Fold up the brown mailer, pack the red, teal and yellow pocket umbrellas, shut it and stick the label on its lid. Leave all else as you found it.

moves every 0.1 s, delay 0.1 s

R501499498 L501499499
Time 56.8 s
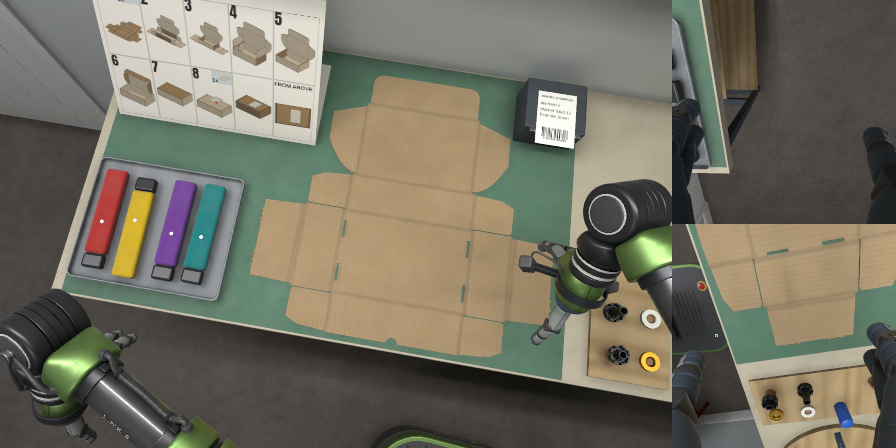C576 R583705274500600500526500596126t500425646i512574647m488574647e611627210 L412705242500600500474500403126t500575645i512426647m488426647e482646203

B500503500
B500509501
L500499499 B500518503
B500528504
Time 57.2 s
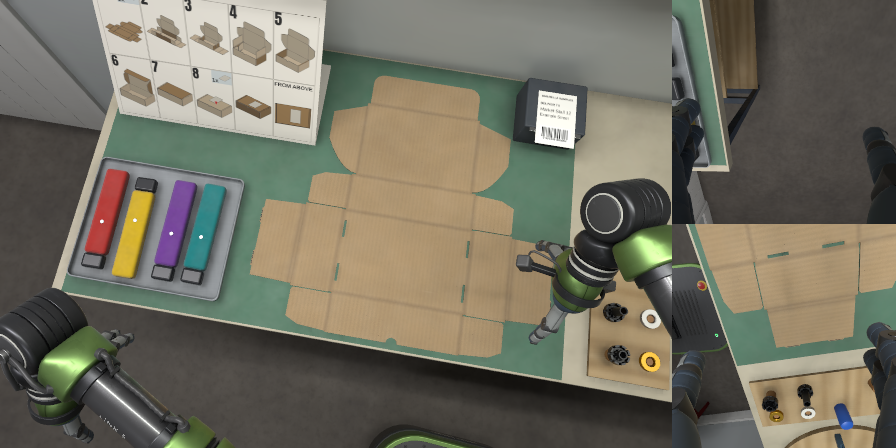C576 R581705274500600500526500596126t500425646i512574647m488574647e610627210 L410705242500600500474500403126t500575645i512426647m488426647e481646203

B500537505
B500543505
B499548506
B499553507
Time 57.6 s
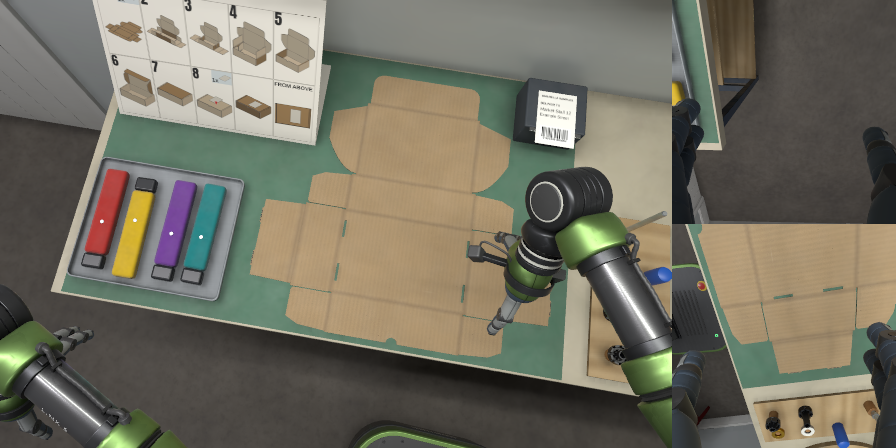C576 R563705279500600500525500597126t500425646i512574647m488574647e594627215 L392705244500600500475500403126t500575645i512426647m488426647e466646206

B499555507
B500555507
B500554507
B500552507
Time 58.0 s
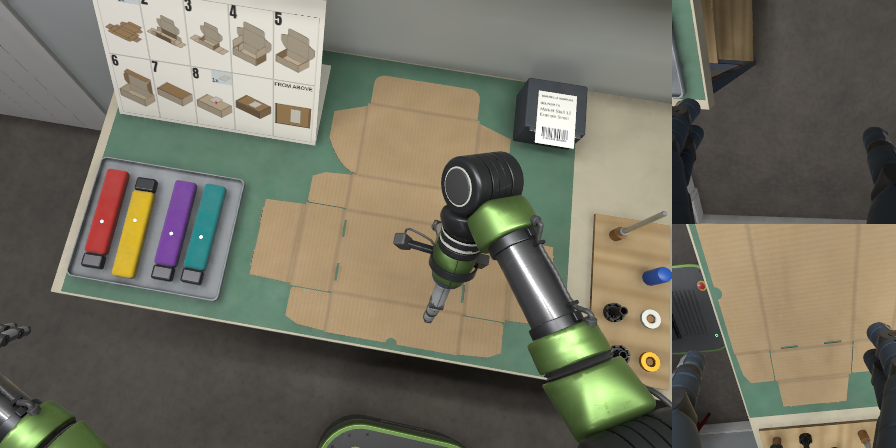C576 R537705284500600500523500597126t500425646i512574647m488574647e571627221 L367705246500600500477500403126t500575645i512426647m488426647e442646209

B499547506
B499541506
B500534505
B500526503
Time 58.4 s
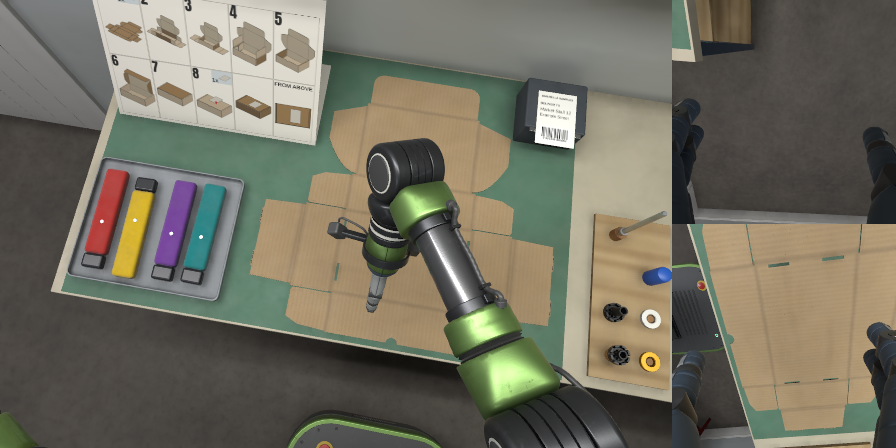C576 R516705288500600500521500598126t500425646i512574647m488574647e550627226 L346706247500600500479500402126t500575645i512426647m488426647e421647211

B500517502
B500508501
hold
hold
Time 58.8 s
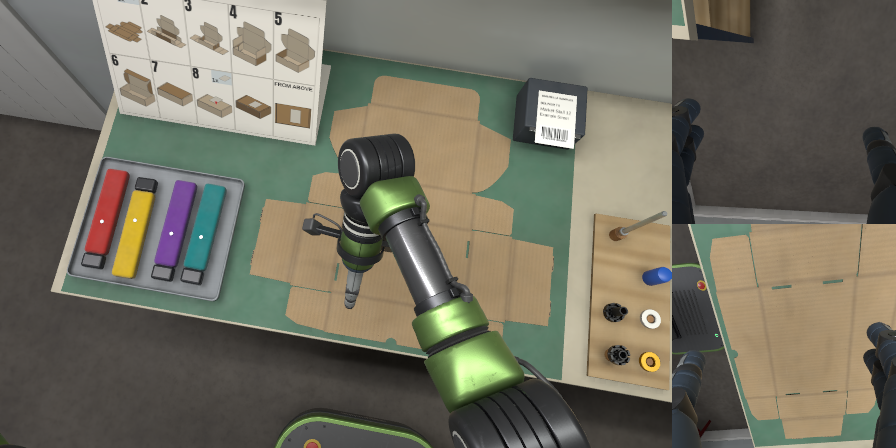C576 R509705290500600500520500598126t500425646i512574647m488574647e541627228 L340705248500600500480500402126t500575645i512426647m488426647e413647212

hold
hold
hold
hold
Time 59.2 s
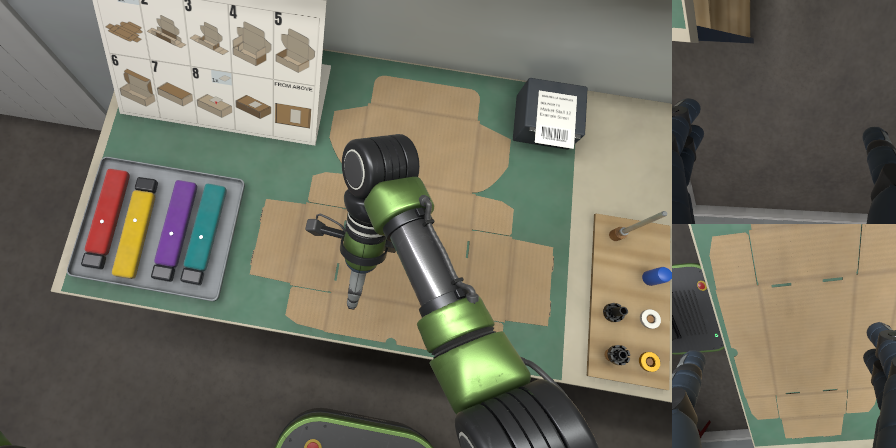C576 R510705289500600500520500598126t500425646i512574647m488574647e541627228 L340705247500600500480500402126t500575645i512426647m488426647e413646212

hold
hold
hold
R501500498 L501500499
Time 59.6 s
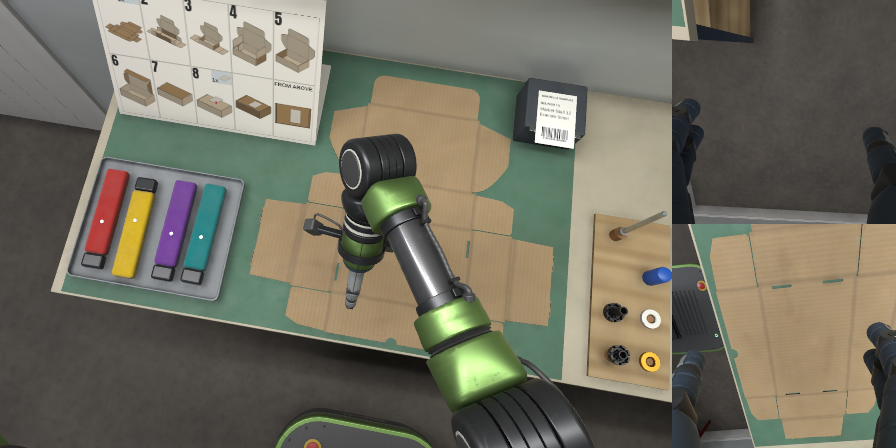C576 R509705290500600500520500598126t500425646i512574647m488574647e541627228 L340705248500600500480500402126t500575645i512426647m488426647e413646212

R500505498e499502502 L500505499e498504502
R500512498e499510502 L500513499e498512502
R501521498e499518502 L501521498e499520501
R501528498e498519504 L501528499e499524501
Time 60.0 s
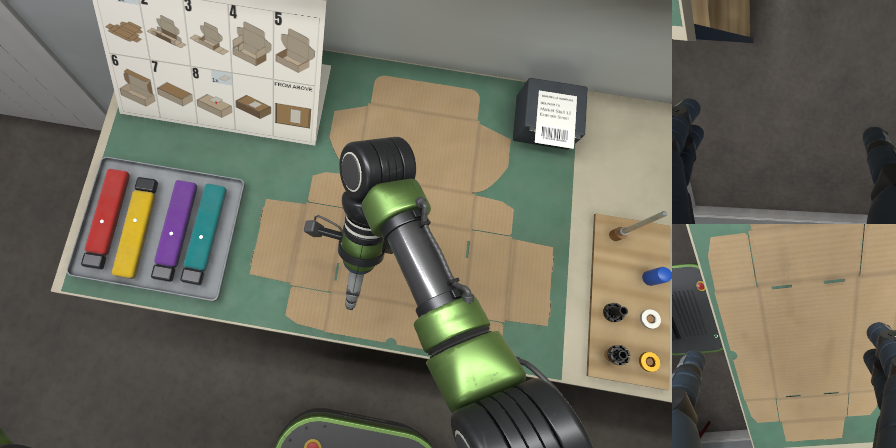C576 R509708289500600500520500598126t500425646i512574647m488574647e541628228 L340708248500600500480500402126t500575645i512426647m488426647e413648213

R501531499e498519505 L501530499e499525501
R501529498e498521504 L501529499e498526502
R501526498e499523502 L501526499e499526501
R501524498e499524502 L501525499e499525501
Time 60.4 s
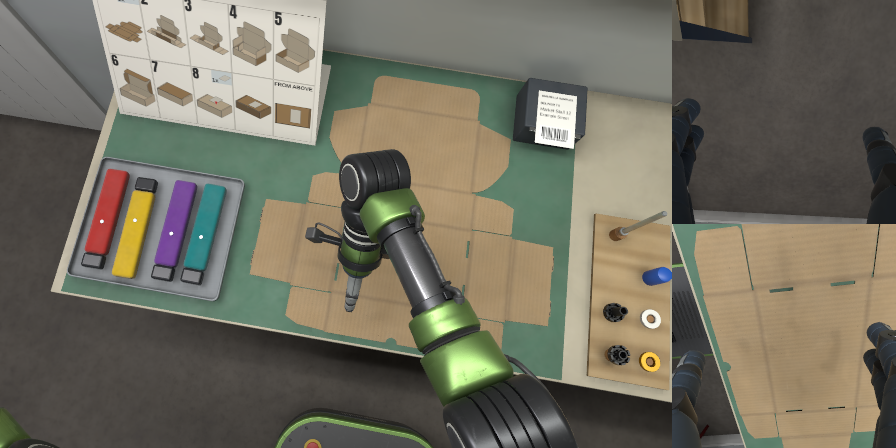C576 R509718289500600499520500598126t500425646i512574647m488574647e541636229 L340718248500600500480500402126t500575645i512426647m488426647e413657213

R501524498e499524502 L501524498e499525501
R501525498e499523502 L501525499e499525501
R501526498e499523502 L501526499e499525501
R501525498e499524502 L501525499e498525502
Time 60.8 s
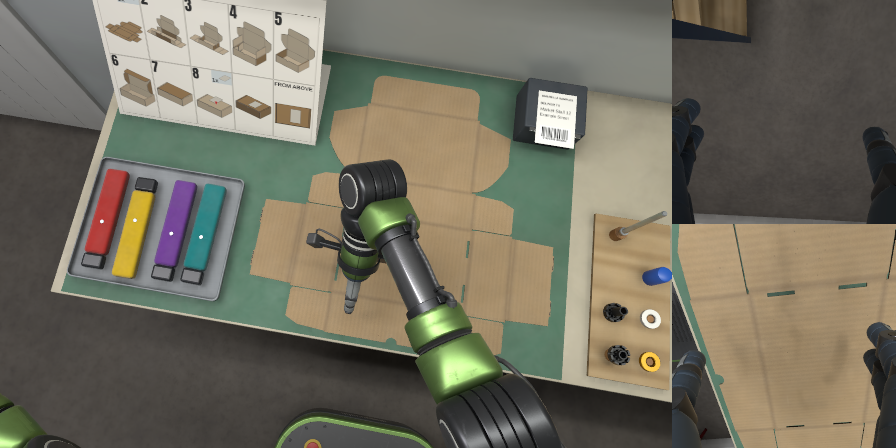C576 R509727289500600500520500598126t500425646i512574647m488574647e541645228 L340727247500600500480500402126t500575645i512426647m488426647e413666213

R501525499e499523502 L501525499e499525501
R501523498e500525501 L501522499e499525501
R501518498e500527499 L501518499e499524501
hold
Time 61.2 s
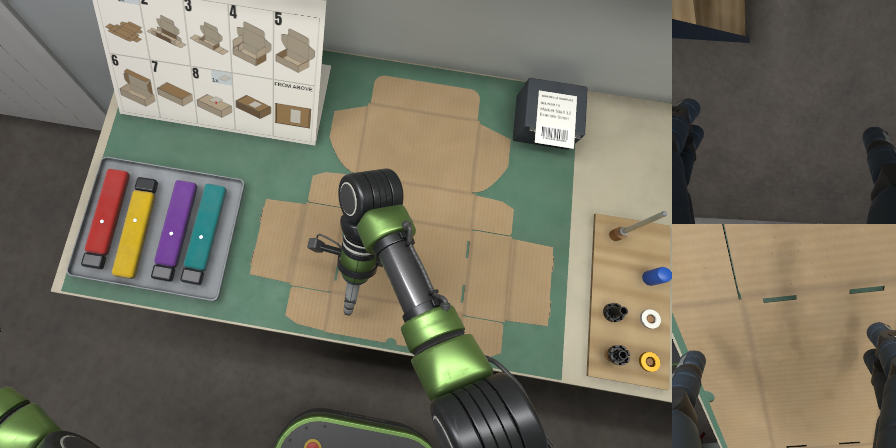C576 R509736289500600500520500598126t500425646i512574647m488574647e541654229 L340736248500600500480500402126t500575645i512426647m488426647e413674213

hold
hold
hold
hold
hold
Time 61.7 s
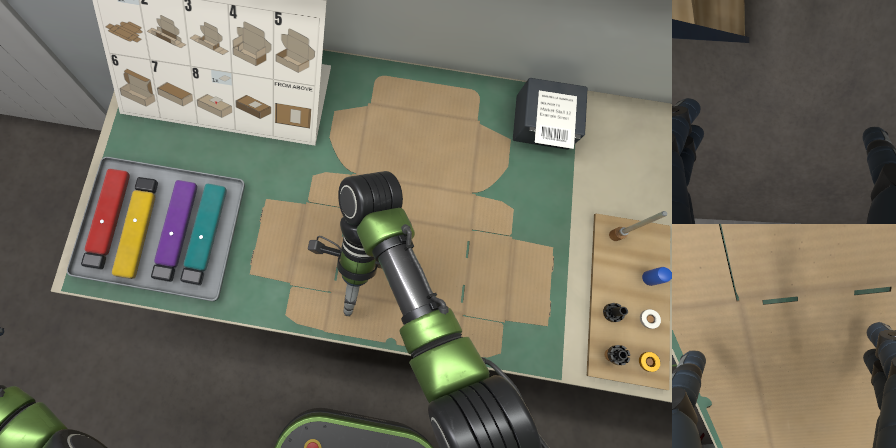C576 R509737289500600500520500598126t500425646i512574647m488574647e541659228 L340738247500600500480500402126t500575645i512426647m488426647e413679213

R503500500501502500500t500505500i500495500m500495500 L502498507503500501500
R505500501503505499500 L503496516507500502500
R507500503504509498500t500504500i500496500m500496500 L504494529511500504500
R508500505506511497500t500504500i500496500m500496500 L504492538514499505500
R509500506507514497500t500504500i500496500m500496500 L508490549518499506500
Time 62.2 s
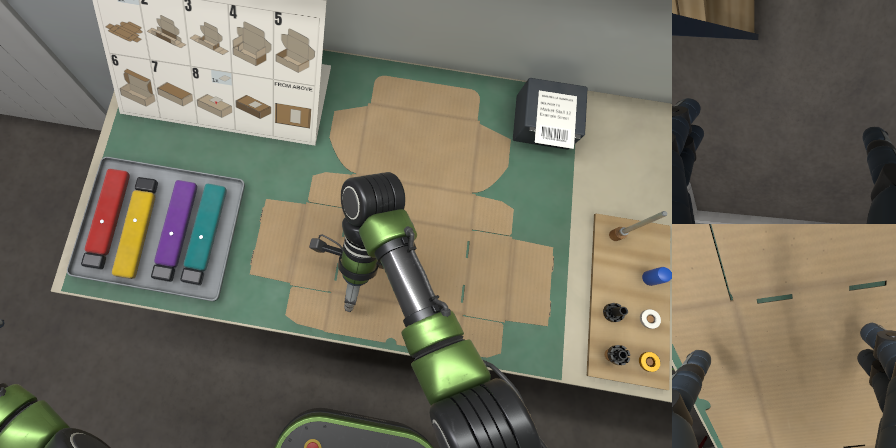C576 R510737290501600502525498597121t500430646i512568647m488568647e542661226 L341737252498600506480505402126t500575645i512426647m488426647e414679213

R509501506507516497500t500504500i500496500m500496500 L512488557520498506500
R510501505507518497500t500504500i500496500m500496500 L515486560522498505500
R511501504507518497500t500504500i500496500m500496500 L516484561522498504500
R511501503508518497500t500504499i500497499m500497499 L518482558523497502500
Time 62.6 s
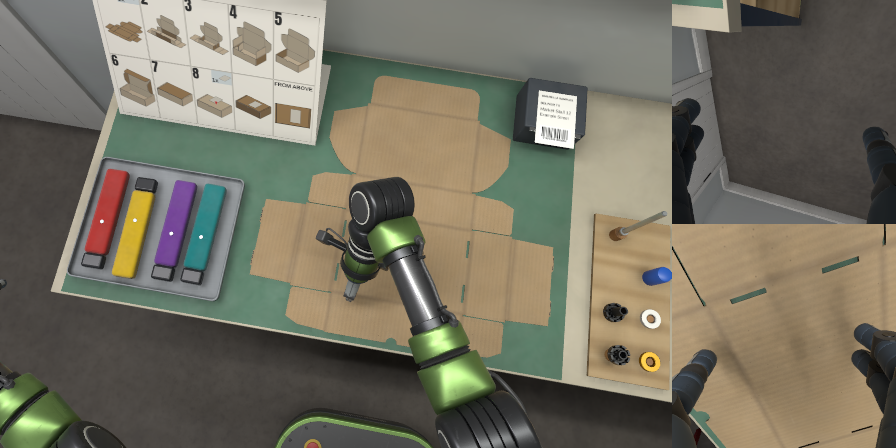C576 R513738293506599509542489590111t500435646i512563647m488563647e544666222 L344733271491596527481525405126t500575645i512426647m488426647e417680215

R511500503507518498500t500504499i500497499m500497499 L521480557522497501500
R511499502507518498500t500504500i500496500m500496500 L526479554522496499500
R511499501506519499500t500506500i500495500m500495500 L531479553521497498500
R511500500506519499500t500506500i500495500m500495500 L535480551521496495500
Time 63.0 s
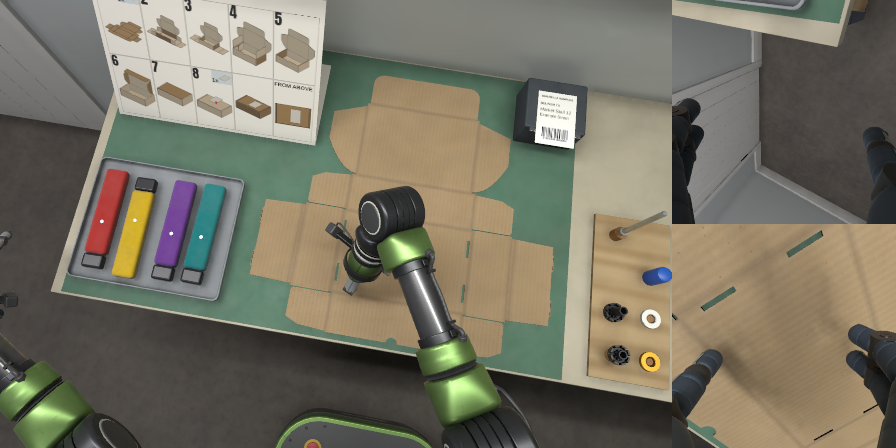C576 R517738294512598515559481578101t500441645i512559646m488559646e547672217 L351727291489586550483548414126t500575645i512426647m488426647e420680217

R511500500506519500500t500505500i500495500m500495500 L537481551520496494500
R510500498506519501500t500505500i500495500m500495500 L539483547519495491500
R510500497506519501500t500506500i500495500m500495500 L541485543518496490500
R509500497506519502500t500505500i500495500m500495500 L545487538517495487500
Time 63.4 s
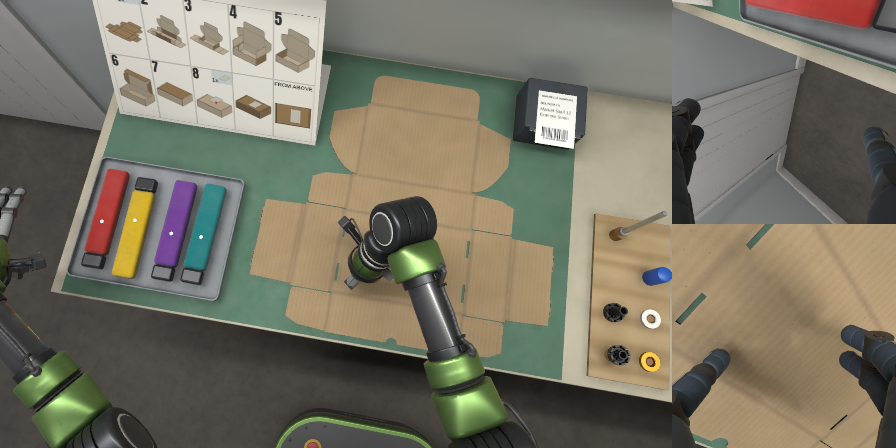C576 R521738295516597518575476562088t500447645i512553646m488553646e550677212 L363721309491573567491567426126t500575645i512426647m488426647e424682219

R510501496505519502500t500505500i500495500m500495500 L550488536515495485500
R509502496504519503500t500505500i500495500m500495500 L554490532513495482500
R509503495504519503500t500505500i500495500m500495500 L557493530511496481500
R509503494504519503500t500505500i500495500m500495500 L559497526508496479500
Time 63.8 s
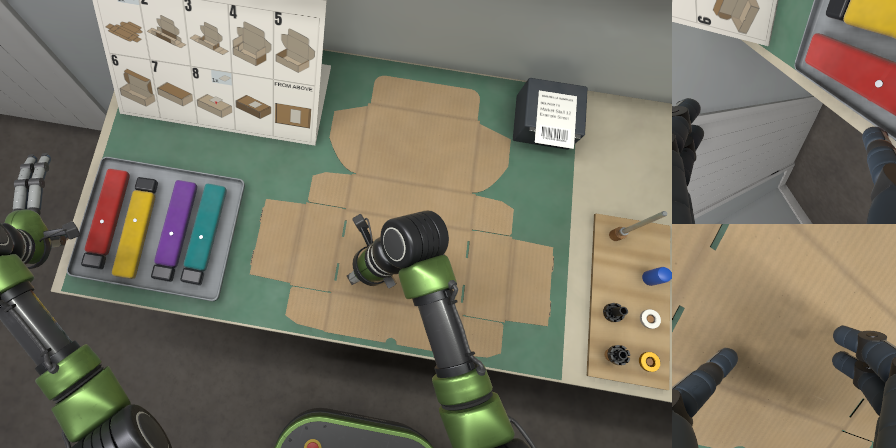C576 R523739294518596520587475542076t500454645i512547646m488547646e552682207 L379717322497561579508579439126t500575645i512426647m488426647e429683219

R509503493504519504500t500505500i500495500m500495500 L561501523506496478500
R508503493504519504500t500505500i500495500m500495500 L563505518502496476500
R507503492504519505500t500505500i500495500m500495500 L563507513500496476500
R506502492504518506500t500505500i500495500m500495500 L563509507497497475500
